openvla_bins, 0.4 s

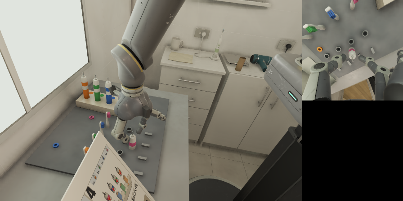R -62 113 589, -6 79 61, 69 -42 60, 35, tips 0 -30 176, 30 124 157, 0 28 178, -30 124 157. Base. Camera 523, 10 -81 -58

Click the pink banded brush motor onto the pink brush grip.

127 137 134 128 128 128 59 128 128 128 128 128 128 128 128 128 128 128 128 128 128 128
